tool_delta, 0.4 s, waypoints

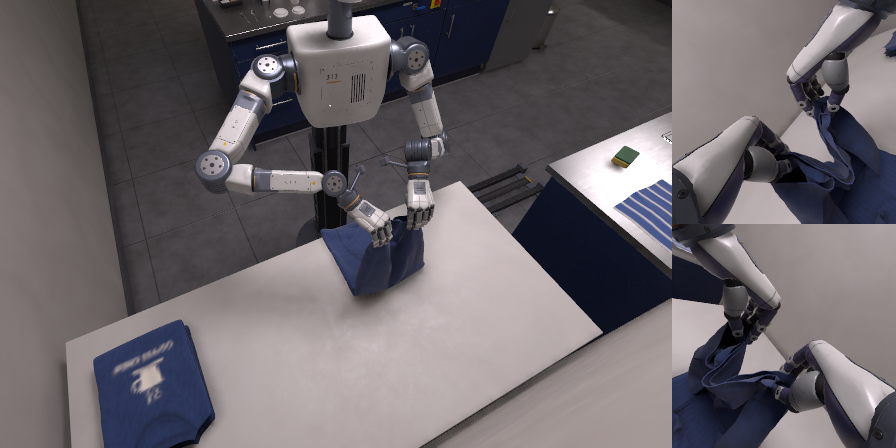R 133 897 601, 26 95 -18, 78 -32 -54, 4, tips 16 37 124, 21 57 126, 4 56 125, -12 51 122, -27 53 109. L 226 898 648, -1 95 -31, 1 31 95, 0, tips 14 -39 125, 20 -53 126, 3 -51 126, -12 -47 121, -28 -49 110. Base. Camera 1183, 0 81 59, 100 0 0

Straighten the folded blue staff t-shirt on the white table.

R500500500500500500496t501514495i500492497m500497499r500500500l500500500 L500501499500500500500t502481493i500512495m501506497r500500500l500499500 B500500500
